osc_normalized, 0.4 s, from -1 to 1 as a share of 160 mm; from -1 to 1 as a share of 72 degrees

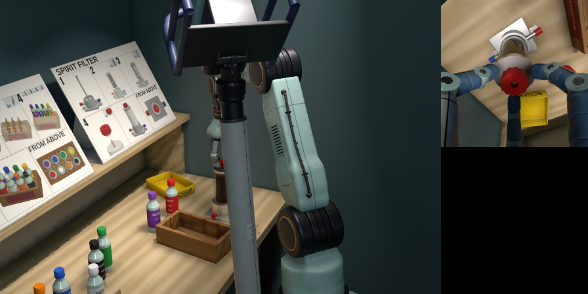R 465 -68 183, -1 1 -100, 47 88 0, 44, tips 0 -30 146, 26 15 146, -26 15 146. Base. Camera -851 728 871, 79 -47 -38, -52 -86 -1

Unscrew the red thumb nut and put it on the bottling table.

[0.000, 0.000, 0.000, -0.007, 0.003, -0.649, 0.38, 0.000, 0.000, 0.000, 0.000, 0.000, 0.000, 0.000, 0.000, 0.000, 0.000, 0.000, 0.000]
